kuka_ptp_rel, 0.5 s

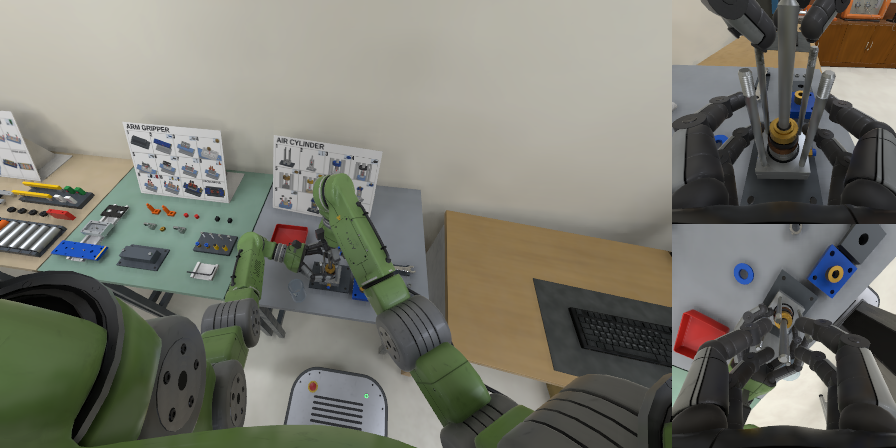R joints -34 -1 70 38 129 137 -52, 468 67 181, -1 0 -100, -82 -58 1, 22, tips 18 -19 147, 18 19 146, -18 19 146, -18 -19 146. L joints 19 -4 43 31 114 -127 20, 459 83 96, 0 -97 -26, -100 0 0, 74, tips 18 45 147, 18 -45 147, -18 -30 147, -18 29 147. Torso joints 809. Base. Camera 106 12 827, 58 8 -81, 14 -99 0

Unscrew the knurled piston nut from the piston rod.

R: PTP_REL {A1 -0.46, A2 2.26, A3 2.33, A4 -7.16, A5 3.22, A6 -4.63, A7 -32.80}
R: GRIP(22.9)
L: PTP_REL {A1 0.00, A2 -0.06, A3 0.05, A4 0.04, A5 0.01, A6 -0.01, A7 0.02}
L: GRIP(74.3)
